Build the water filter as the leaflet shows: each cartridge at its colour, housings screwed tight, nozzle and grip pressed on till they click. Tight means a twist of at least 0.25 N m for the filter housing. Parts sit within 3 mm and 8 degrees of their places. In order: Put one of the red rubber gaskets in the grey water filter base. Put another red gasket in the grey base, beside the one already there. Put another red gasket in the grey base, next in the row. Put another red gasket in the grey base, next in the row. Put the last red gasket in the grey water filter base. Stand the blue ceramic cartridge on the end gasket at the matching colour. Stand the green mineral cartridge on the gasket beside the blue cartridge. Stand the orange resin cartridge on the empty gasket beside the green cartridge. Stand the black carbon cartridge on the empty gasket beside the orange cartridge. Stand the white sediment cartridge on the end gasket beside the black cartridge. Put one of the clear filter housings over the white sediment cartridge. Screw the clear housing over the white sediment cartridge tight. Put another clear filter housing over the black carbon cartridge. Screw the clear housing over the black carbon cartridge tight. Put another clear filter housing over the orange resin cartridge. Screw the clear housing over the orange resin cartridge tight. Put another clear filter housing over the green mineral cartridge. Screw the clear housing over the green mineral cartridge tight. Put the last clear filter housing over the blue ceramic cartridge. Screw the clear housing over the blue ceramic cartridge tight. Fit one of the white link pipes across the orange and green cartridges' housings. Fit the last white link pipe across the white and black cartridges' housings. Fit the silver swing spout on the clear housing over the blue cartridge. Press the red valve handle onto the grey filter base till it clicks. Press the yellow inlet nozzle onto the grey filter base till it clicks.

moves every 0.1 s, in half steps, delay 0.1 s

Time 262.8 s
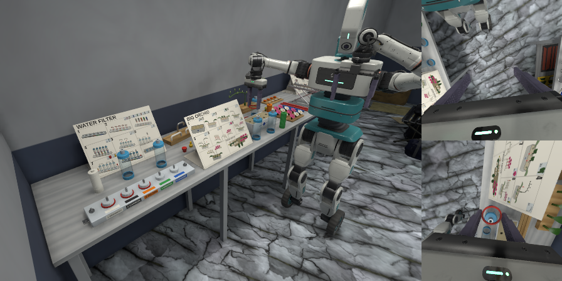C529 R558620567501600500433500574058e571562641 L647586481500600500567500426128e708552456

B565500499
B567500499
B569500499
B571500500
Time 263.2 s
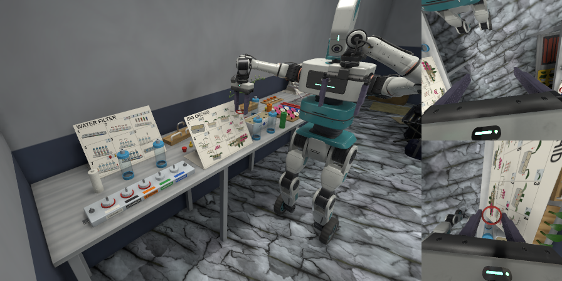C529 R536620547501600500433500574058e549562621 L624586461500600500567500426128e686552436

B572500500
B572500500
B572500499
B572500499
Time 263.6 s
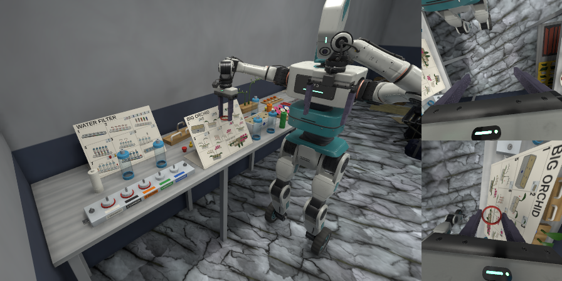C529 R512620526501600500433500574058e525562599 L600586440500600500567500425128e662552414

B571500500
B570500500
B568500500
B566500499
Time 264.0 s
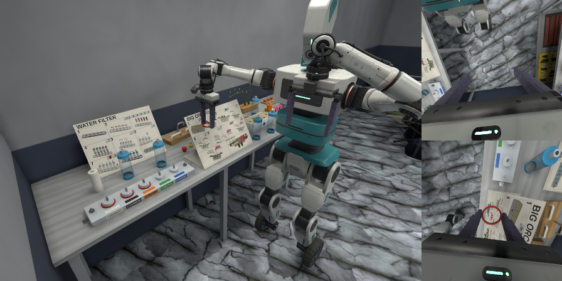C529 R489620505501600500433500575058e501562579 L576586419500600500567500425128e638552393

B564500499
B561500500
B558500500
B555500500
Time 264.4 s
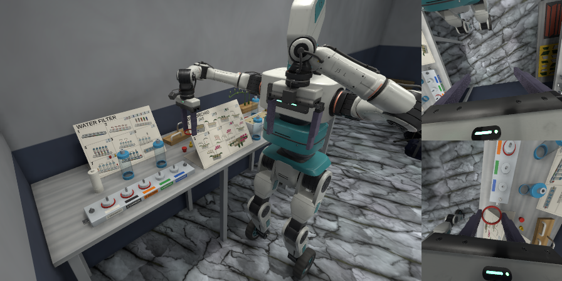C529 R468620486501600500433500575058e481562560 L556586400500600500566500425128e617552375

B551500499
B547500499
B542500500
B537500500
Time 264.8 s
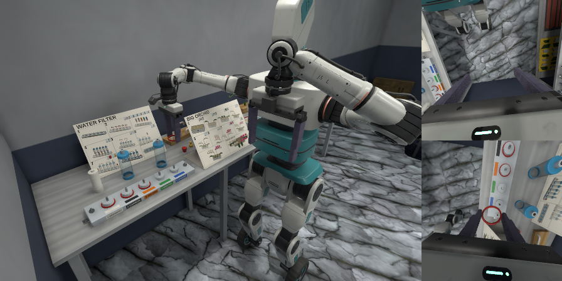C529 R452620472501600500434500575058e465562546 L539586386500600500566500425128e601552360

B533500500
B528500500
B522500500
B517500500
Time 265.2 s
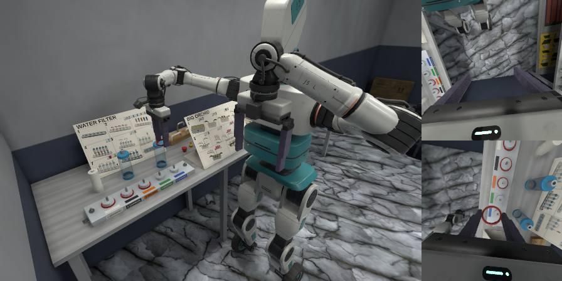C529 R442620464501600501434500575058e456562538 L530586378500600500566500425128e592552352

B512500500
B506500500
hold
hold
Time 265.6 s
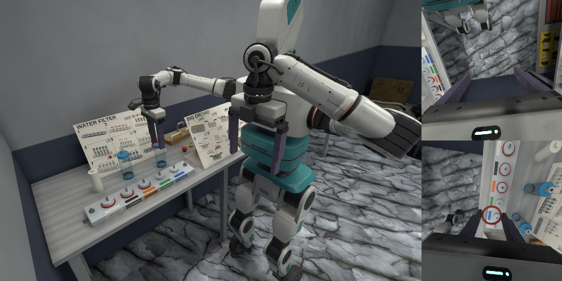C529 R440620462501600500434500575058e453562536 L528586376500600500566500425128e589552350

hold
hold
hold
hold
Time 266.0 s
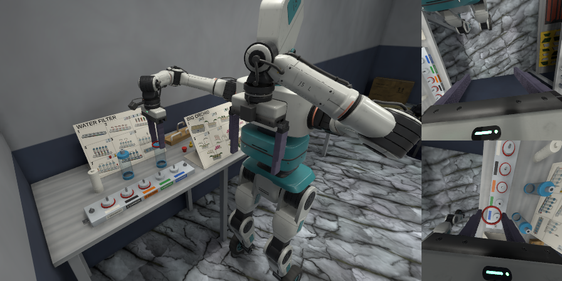C529 R440620462501600500434500575058e453562536 L528586376500600500566500425128e589552350

hold
R497516504
R491534511
R486550516
R484560520
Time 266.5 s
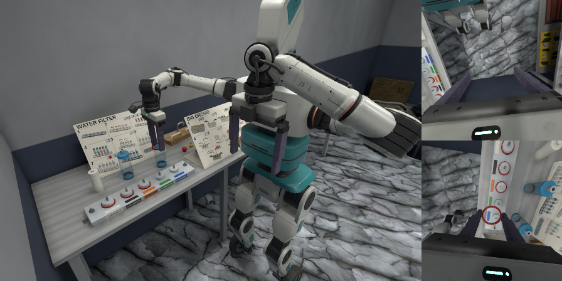C529 R438627464501600501434500575058e453565538 L528586376500600500566500425128e589552350

R484570520
R484576520500498500500
R484582518
R488584516
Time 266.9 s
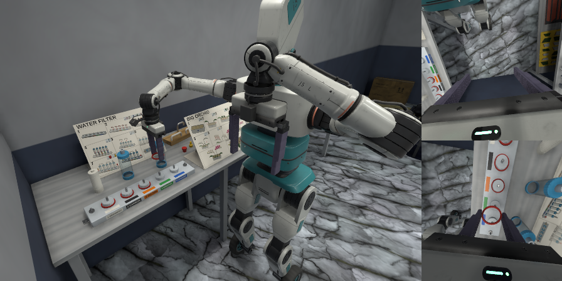C529 R435644468501600501433500574058e454571541 L528586376500600500566500425128e589552350

R491580511
R495574507e500512498
R498564502
R500550500
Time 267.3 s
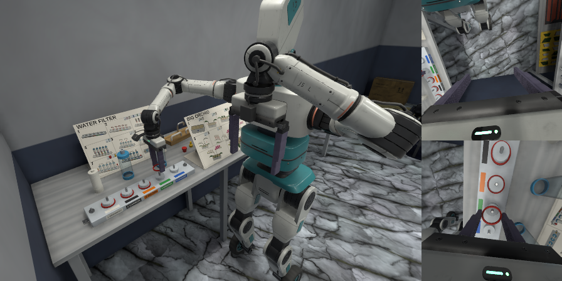C529 R434660470501600501433500574058e454575540 L528586376500600500566500425128e589553350

R502540500
R500528500
R500514500
hold
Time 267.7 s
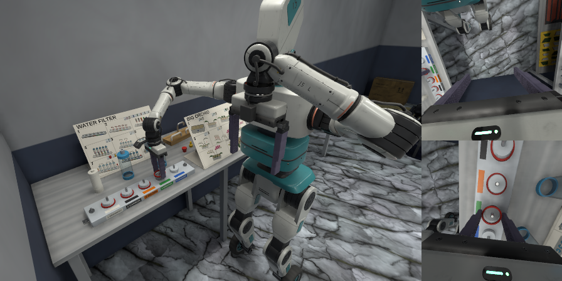C529 R434667470501600501433500574058e453577539 L528586376500600500566500425128e589553350

hold
hold
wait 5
R498504500
R496510500
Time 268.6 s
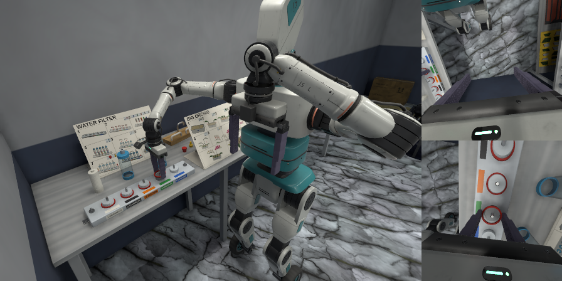C529 R434667470501600501433500574058e453577539 L528586376500600500566500425128e589553350

R498512500
R498512500
R498512500
R500510500
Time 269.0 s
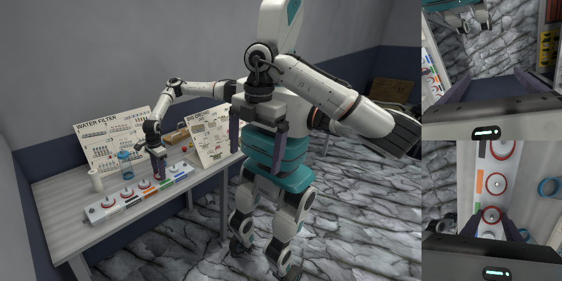C529 R433670470501600501433500574058e453578539 L528586376500600500566500425128e589553350

R500506500
hold
hold
R500500500500500500516
hold
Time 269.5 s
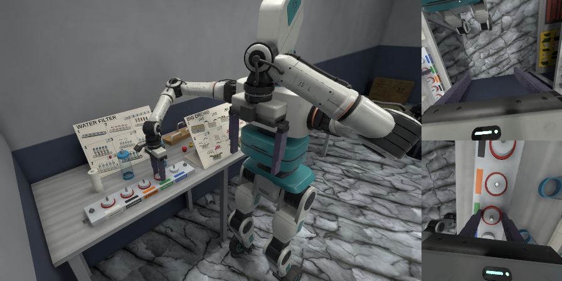C529 R433671470501600501433500574058e453578538 L528586376500600500566500425128e589553350

hold
hold
hold
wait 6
R500482500
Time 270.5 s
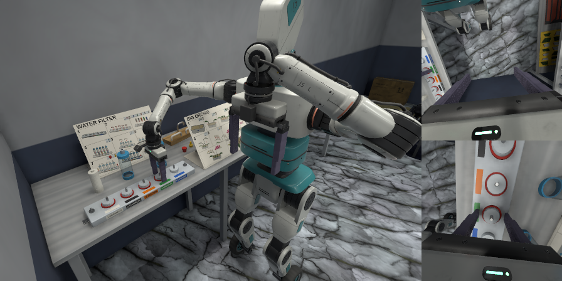C529 R433671470501600501433500574074e453578538 L528586376500600500566500425128e589553350

R500464500
R500448500
R500440500
R504430498
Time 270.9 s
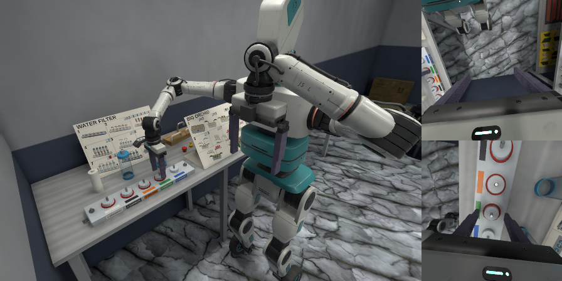C529 R433662470501600500433500574074e454575541 L528586376500600500566500425128e589553350

R503422496
R505418491e502472502
R506418487
R512422480
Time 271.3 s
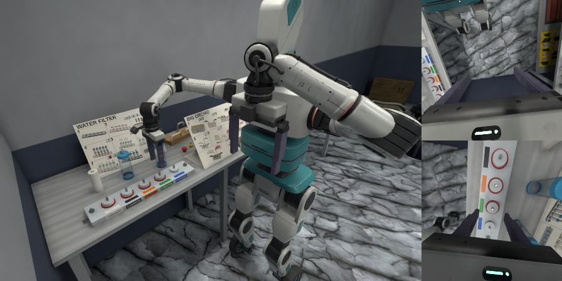C529 R434644469501600500433500574074e454570541 L528586376500600500566500425128e589553350

R517428476
R521438471
R521448471
R519456475
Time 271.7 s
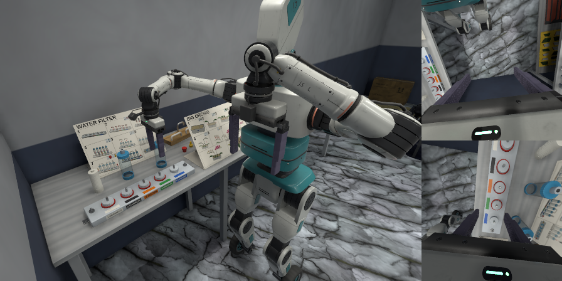C529 R438629463501600501433500574074e453565536 L528586376500600500566500425128e589553350

R516466482500500500500
R509482489
hold
hold
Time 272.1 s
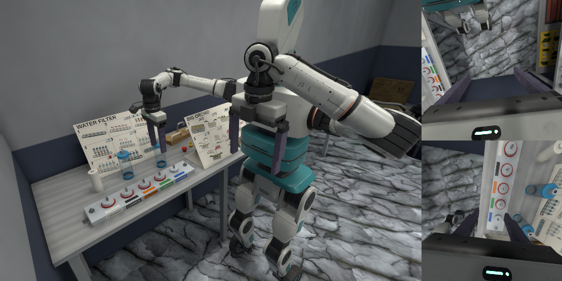C529 R441623460501600500433500574074e453563534 L528586376500600500566500425128e589553350

hold
B499500500
B495500500
B490500500
R500498502 B484500500
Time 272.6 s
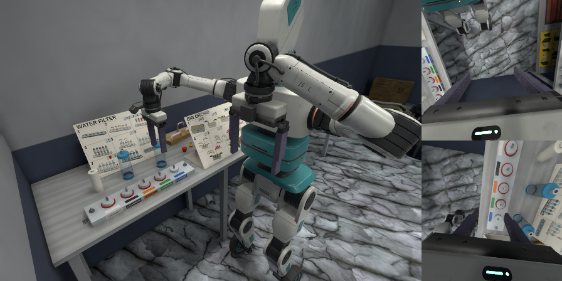C529 R441623461501600501433500574074e454564535 L529586376500600500566500425128e591553351

B479500500
B475500500
B470500500
B465500500
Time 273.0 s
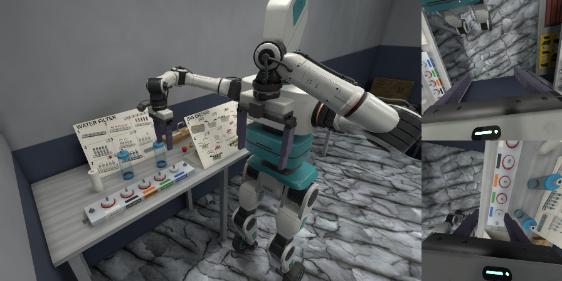C529 R449623467501600501433500574074e463563543 L536586383500600500566500425128e599553359

B460500500
B456500500
B452500500
B449500500
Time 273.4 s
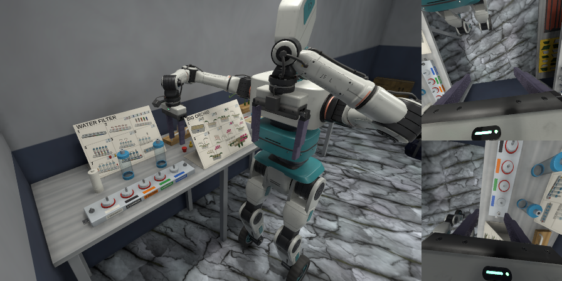C529 R463623480501600501433500574074e477563556 L550586395500600500566500425128e614553372

B445500500
B442500500
B439500500
B436500500
